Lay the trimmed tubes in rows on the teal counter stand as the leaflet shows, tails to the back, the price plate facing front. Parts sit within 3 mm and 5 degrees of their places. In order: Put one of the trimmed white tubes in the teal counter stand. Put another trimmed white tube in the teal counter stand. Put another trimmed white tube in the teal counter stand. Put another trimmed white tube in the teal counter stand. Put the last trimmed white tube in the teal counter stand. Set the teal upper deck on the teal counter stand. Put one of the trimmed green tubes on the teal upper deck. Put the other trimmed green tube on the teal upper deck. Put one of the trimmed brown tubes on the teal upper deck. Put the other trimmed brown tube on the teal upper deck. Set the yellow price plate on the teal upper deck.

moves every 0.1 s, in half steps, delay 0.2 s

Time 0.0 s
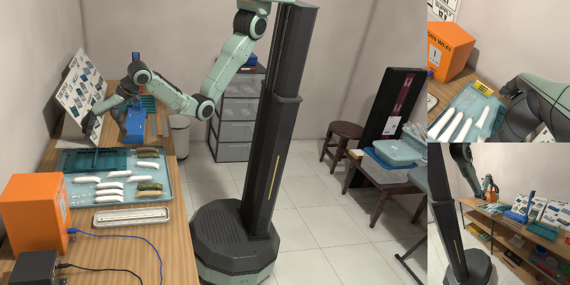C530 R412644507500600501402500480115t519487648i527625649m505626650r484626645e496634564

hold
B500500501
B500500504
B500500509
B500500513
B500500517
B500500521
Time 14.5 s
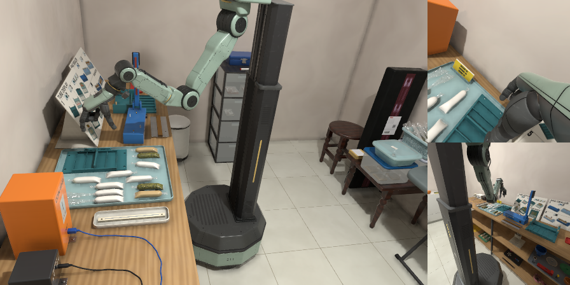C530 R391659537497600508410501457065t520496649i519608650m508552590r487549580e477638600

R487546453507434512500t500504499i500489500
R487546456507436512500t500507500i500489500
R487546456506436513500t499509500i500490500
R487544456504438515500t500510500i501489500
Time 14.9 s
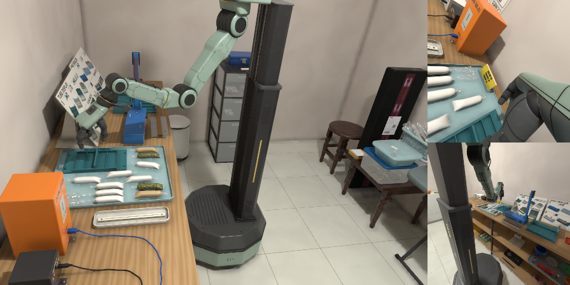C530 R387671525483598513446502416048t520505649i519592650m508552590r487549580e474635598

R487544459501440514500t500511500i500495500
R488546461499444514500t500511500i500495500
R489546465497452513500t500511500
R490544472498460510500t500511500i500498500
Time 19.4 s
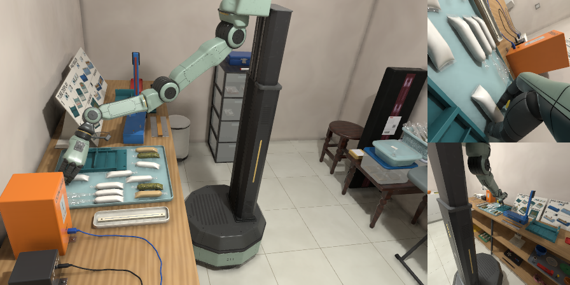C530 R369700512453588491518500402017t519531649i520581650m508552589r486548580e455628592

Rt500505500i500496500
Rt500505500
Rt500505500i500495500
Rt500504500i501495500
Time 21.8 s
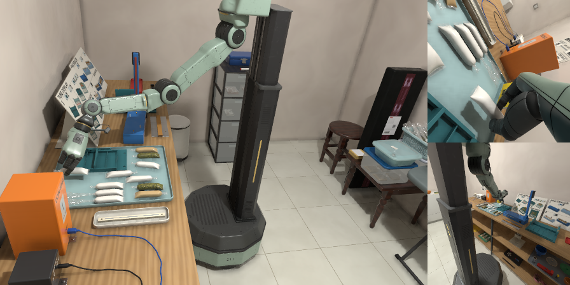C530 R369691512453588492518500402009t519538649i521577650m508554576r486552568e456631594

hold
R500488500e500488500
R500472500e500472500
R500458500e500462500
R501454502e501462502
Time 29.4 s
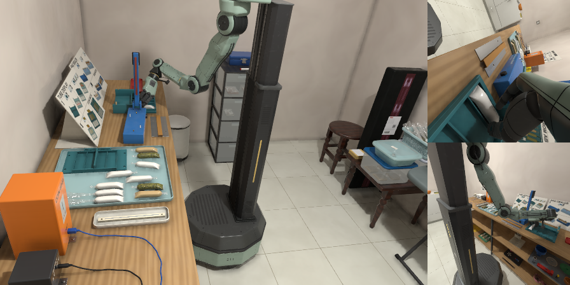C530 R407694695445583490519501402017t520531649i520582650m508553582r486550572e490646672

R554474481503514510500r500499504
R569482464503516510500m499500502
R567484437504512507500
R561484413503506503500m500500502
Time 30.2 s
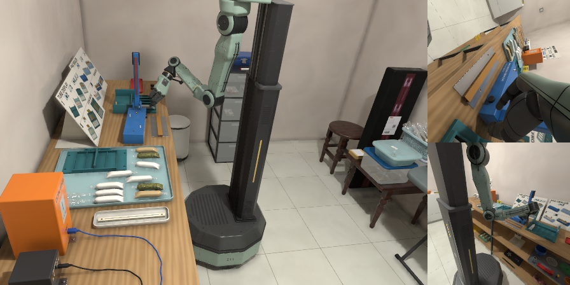C530 R426682672439579500507506400017t520531649i520581650m508553589r487549579e515657646

R493486376495494494500
R489492374496494495500
R487494378498496494500
R483494382496496495500
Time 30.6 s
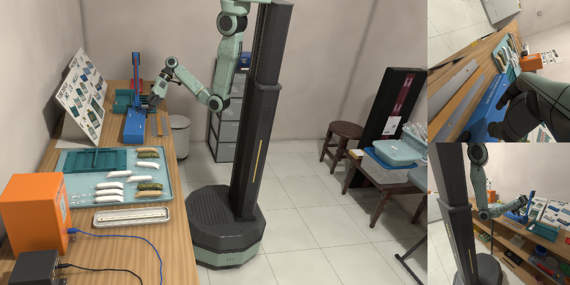C530 R426678645444583497511504401017t520531649i520581650m508552589r487549579e521658640

R480496384496496495500
R478498386496496495500
R480498384496496495500
R484500381499496496500
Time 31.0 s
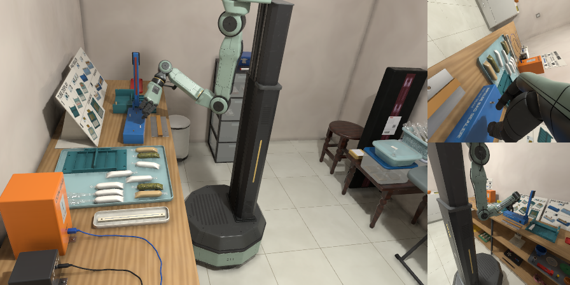C530 R423676619448585496513504401017t520531649i520581650m508552589r487549579e520658639

R486502379499496496500
R482504378496496495500
R478506376496494495500
R478510373497494497500
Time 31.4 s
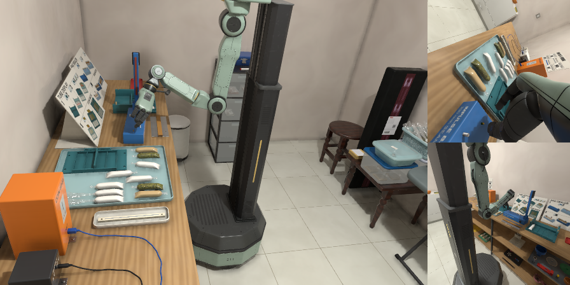C530 R419677592452588496515503401017t520531649i520581650m508552589r487549579e513657636

R479510374497496497500
R480510379496496495500
R482512380496496495500
R484516381497496497500
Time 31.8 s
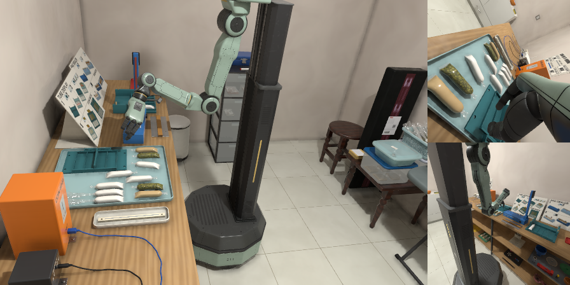C530 R415679565456589494518503402017t520531649i520581650m508552589r487549579e501655628

R483518379497496497500
R481520376497496497500
R481520373497496497500
R482518375497496497500
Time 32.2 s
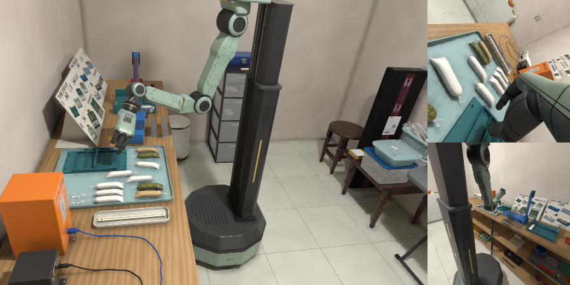C530 R411683538459591493521501402017t520531649i520581650m508552589r487549579e490649615

R485518385499496498500
R491520401499496498500
R495524429
R497528461
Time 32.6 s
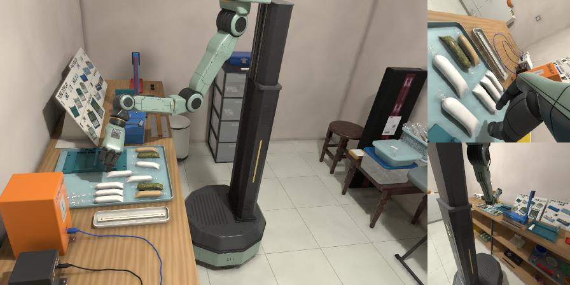C530 R407687512462592492524501403017t520531649i520581650m508552589r487549579e480639599

R499524486
R500512497
hold
hold
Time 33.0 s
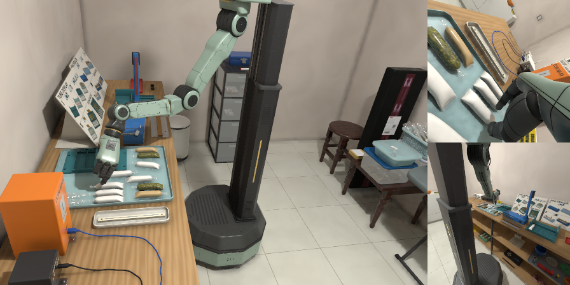C530 R406692504462592491524501403017t520531649i520581650m508552589r487549579e479637596

R497514497
R496526495
R496526495
R496520498500502500500
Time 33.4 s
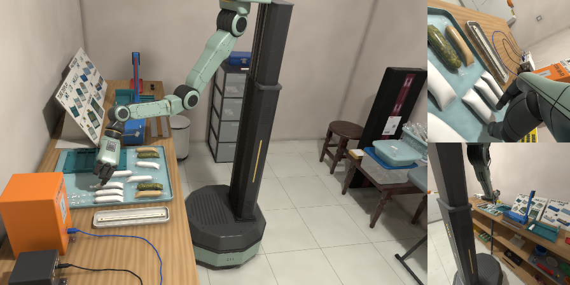C530 R406695504462592491524500403017t520531649i520581650m508552589r487549579e478636595

R497516500
R500514500
R500508500
R500504500
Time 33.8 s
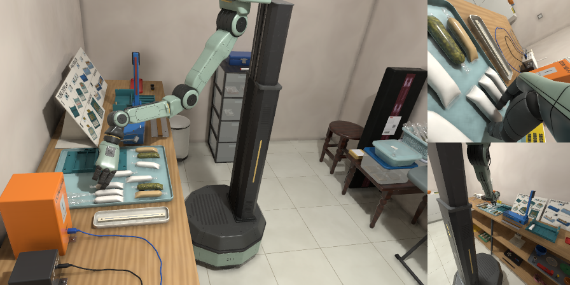C530 R405699503462592491523501403017t520531649i520581650m508552589r487549579e477635595

hold
hold
Rt500504500i501495500
Rt500506500i501494500
R500500500i501493500
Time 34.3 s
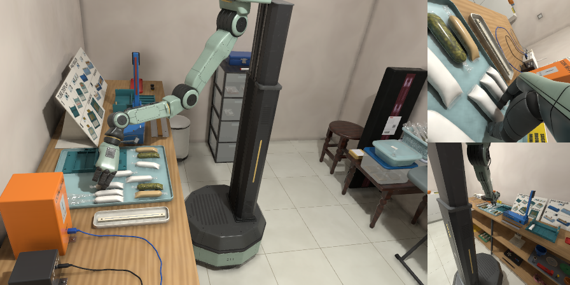C530 R405700503462592491523500403015t520532649i520580650m508552589r487549579e477635595

R500502500500500500500t500505500i501493500
R500502500t500504499i501495499
Rt501512497i502488496m500500497r500500498
Rt502519494i503481493m500500496r500500496
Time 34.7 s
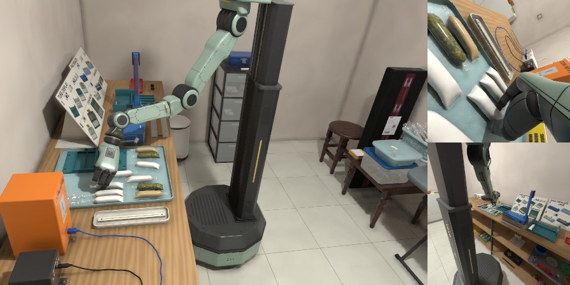C530 R405700503462592491523500403009t520536649i521576651m508552589r487549579e477635595

Rt501520493i503479492
Rt501521493i503479493m500500496r500500497
Rm500500496r500500497
Rt502519495i503481494m500500496r500500497
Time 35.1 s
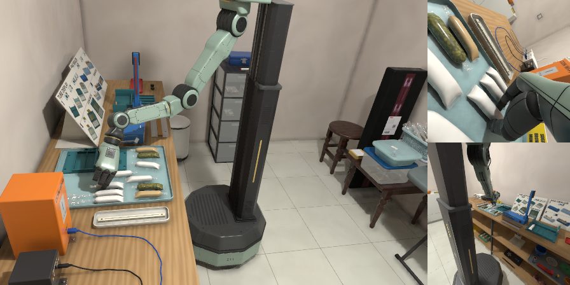C530 R405700503462592491523500403007t519537648i521574650m508552585r487549575e477635595

Rt503521494i504479493m500500496r500501497
R497498500t503519495i503481494m500500496r500501497
Rt503521494i504479493m500500496r500501497
R500494500t502517495i502481494m500501497r500501497
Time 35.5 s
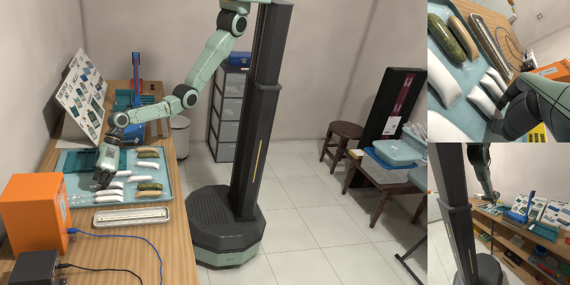C530 R405700503462592491523500403007t519537649i521575650m508553579r487550571e477635595

R501488502t501511497i501487496m500501498r500501497
R503480500t502509498i501489497r500501498
R502472499m500501499r500501499
R500470500
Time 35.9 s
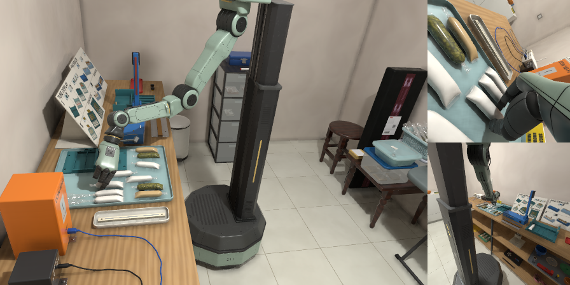C530 R405697503462592491523500403009t519537649i521575650m508554576r486551568e478636595

R500474500i501490497
R500482500
R500492500
hold
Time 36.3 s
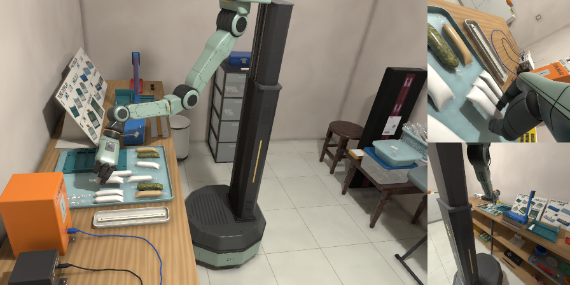C530 R406692503462592491523500403009t520536649i521575650m508554575r486551567e478636595

hold
hold
R501482514500502500500
R505466535500504500500
R511464561500506500500t501512497i502489497
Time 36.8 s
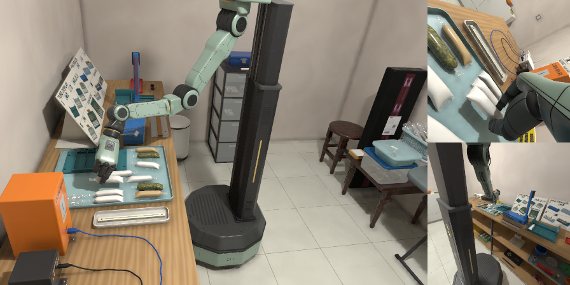C530 R406690504462592491523500403009t520536649i521575650m508554575r486551567e479637596

R518470581502508499500t501514496i502487496
R520476600503508497500t501516495i502485495
R519480614504510499500t502518495i503483495
R520484621503510500500t502519494i503481494
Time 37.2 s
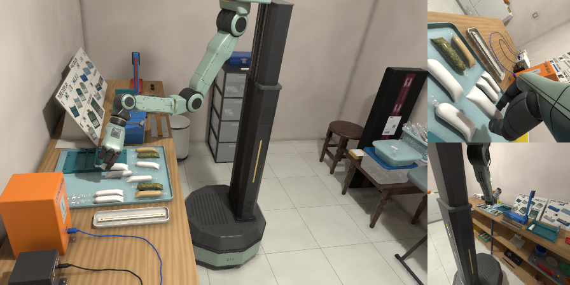C530 R409683521461592493518500402009t520537649i521575650m508554575r486551567e486645607

R521488623504510499500t503521493i504479493
R523486621504510499500i503479493
R524484620504512499500
R527482620504512499500
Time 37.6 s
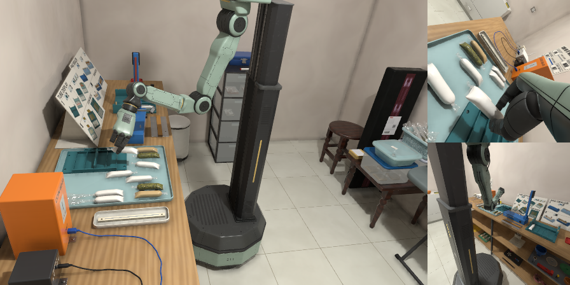C530 R414679548461592497510501401008t520538648i522575650m508554575r486551567e497653622

R527482620504510499500
R527488618504510499500
R526494616504510499500
R526496616506510501500
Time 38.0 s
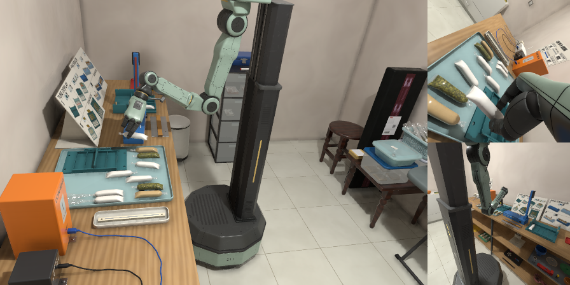C530 R420675575460592501502503400008t520538648i521575650m508554575r486551567e508657632

R526496619506508501500
R524498620504508502500
R521502623504508502500
R518504620506508501500
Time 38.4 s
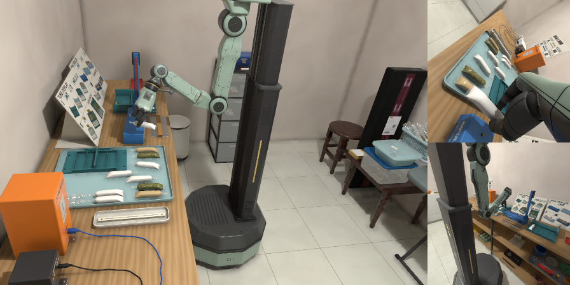C530 R426674605459591506495504400008t520538648i521575650m508554575r486551567e520658638

R517504615505508503500
R513508613505508503500
R513514613505508503500
R513516616505508503500
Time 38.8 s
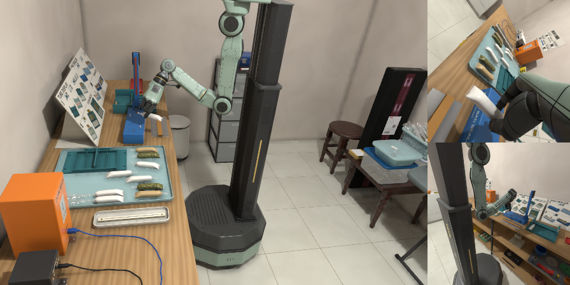C530 R429675630456589509490505401008t520538648i521575650m508554575r486551567e526658638

R513512616505506503500
R510508616505506503500
R504508618505506503500
R495512623505504503500
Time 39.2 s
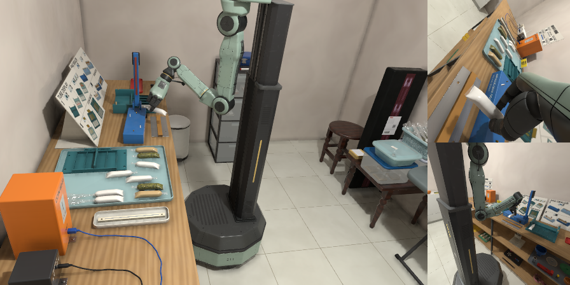C530 R431677653453588512486506401008t520538648i521575650m508554575r486551567e525658639

R480514623507504505500
R460516618505502506500
R443514610505496506500
R434512599504490505500
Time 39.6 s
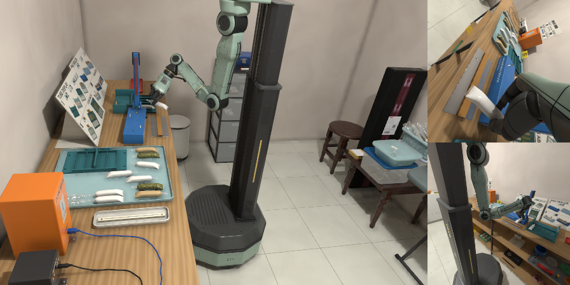C530 R427680680450585515484508402008t520538648i521575650m508554575r486551567e514657648

R437510578498484501500
R444508561496478498500
R448508553496476498500
R458512543496474498500
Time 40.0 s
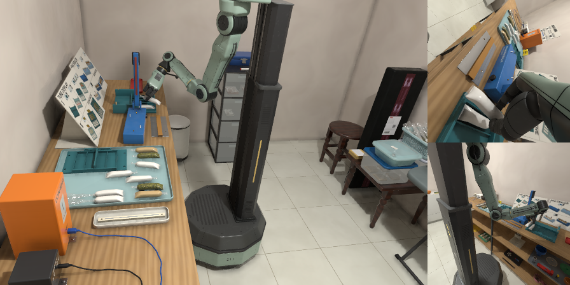C530 R413682697447584507497506400008t520538648i521575650m508554575r486551567e498651665

R466516534496474495500
R470518527496476495500
R480522517497482497500
R491524508500488497500
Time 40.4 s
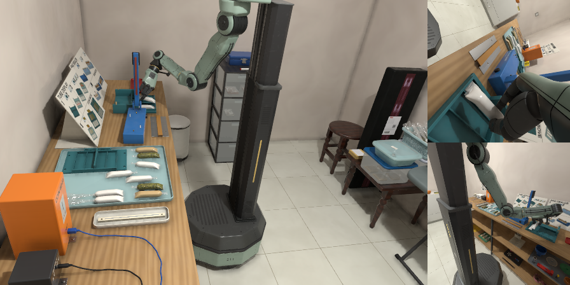C530 R405686705449586493517502401008t520538648i521575650m508554575r486551567e484641679

R497514503
R500504500
Rt502517495i503481494
R500500500500500500500t501510497i502487496
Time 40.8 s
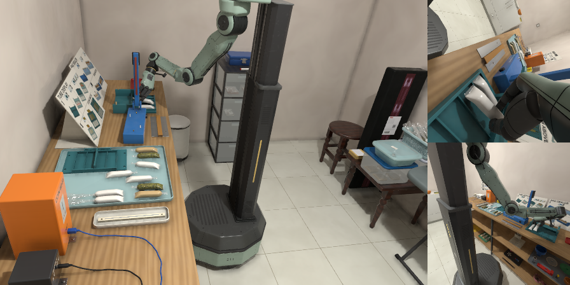C530 R403690706450586490522501402008t520538648i521575650m508554575r486551567e481638681

Rt501508498i502489497
R500498500t501509498
R502500499
R502508499502502499500
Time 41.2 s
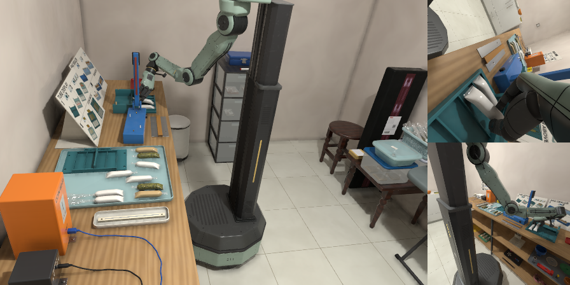C530 R403690706450586490522501403009t520536649i521575650m508554575r486551567e481638681

R500514500500504497500
R500514500
R501512502500502497500
hold
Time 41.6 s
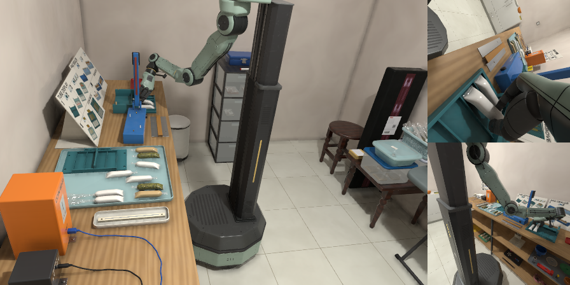C530 R403692706451587491521501402009t520536649i521575650m508554575r486551567e481638681

hold
hold
R503500500500502500500
R504500499500506500500
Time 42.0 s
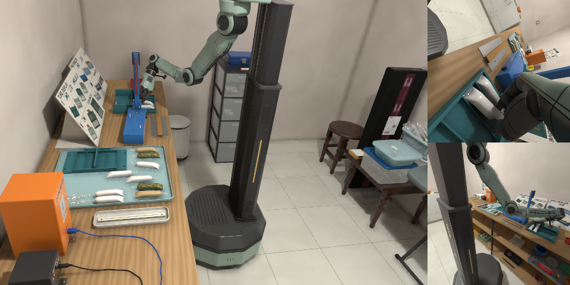C530 R404693706452587491520501402009t520536649i521575650m508554575r486551567e481638681

R504500499
hold
hold
hold
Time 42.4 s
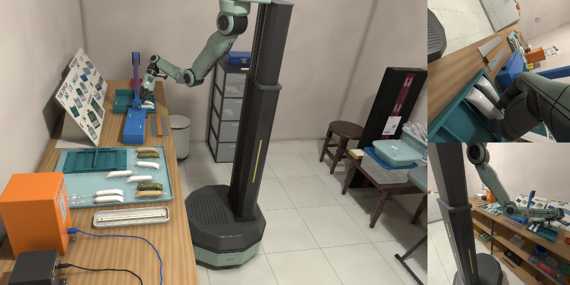C530 R404693706452587492517501402010t520536649i521575651m508554575r486551567e483640680

Rt501505499i501495499
Rt499500500i500499500
Rt500499500i500501500
hold
Rt500499500i500501500
Ri500501500
Rt500495500i499505500m500500501r500500501
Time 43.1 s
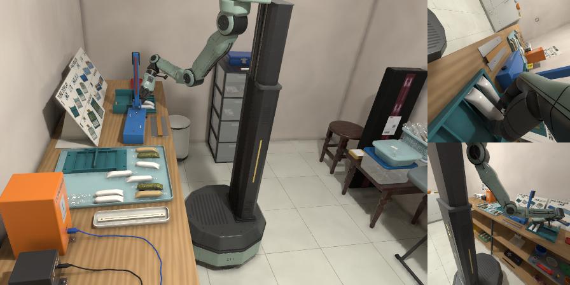C530 R404693706452587492517501402012t520534649i521577651m508554575r486551567e483639680

Ri499505499m500500502r500498506
Rt500498499i499503499m500498510r500499506
Rm500498510r500499506
R502488499500502500500t500501500m500498506r500499506
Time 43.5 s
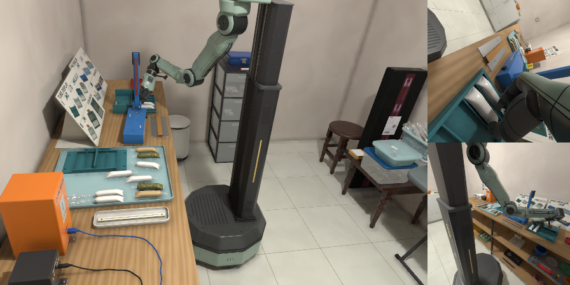C530 R404693706452587492517501402019t519530649i520581650m508554577r487550571e483639680

R503468497m500499504r500499505
R510462490499508506500m500500503r500499504
R524470475500516510500
R536480465502520512500m499501502
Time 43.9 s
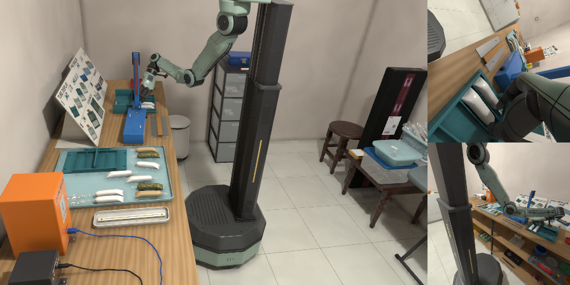C530 R405688705451587493516501401017t520531649i520582650m508551587r487549578e485641678

R541480453500518513500
R548480439498516510500
R555480429498514507500
R551478411496508501500
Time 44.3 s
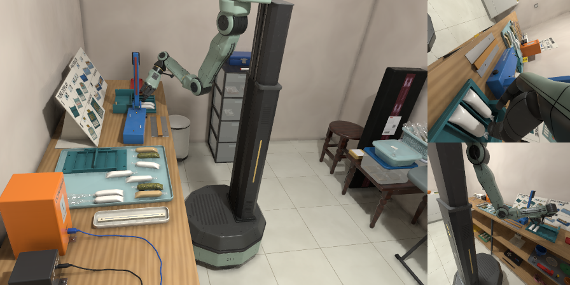C530 R413683697444583502501503400017t520531649i520582650m508552589r487548579e499651665

R544474393496500495500
R531480384495500491500
R522490378497502487500
R516496375499502486500
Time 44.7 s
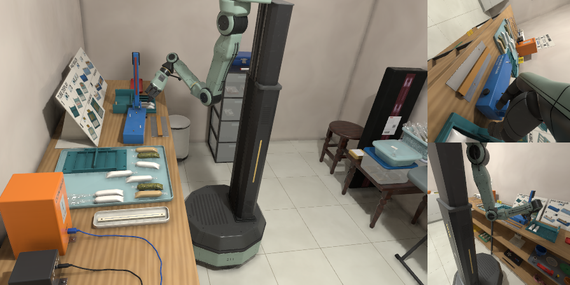C530 R423677677444583504496502400017t520531649i520582650m508552589r487548580e512657650

R513496375499500486500
R510496377497500484500
R507496383497500484500
R505498384497498484500
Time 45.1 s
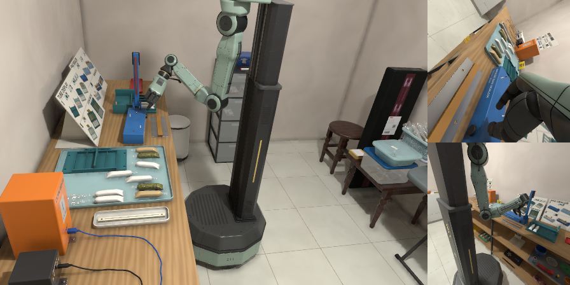C530 R427676649454589505494503400017t520531649i520582650m508552589r487548580e519658641

R507500383496498485500
R508500381496498485500
R510500383497498484500
R508500384497500484500
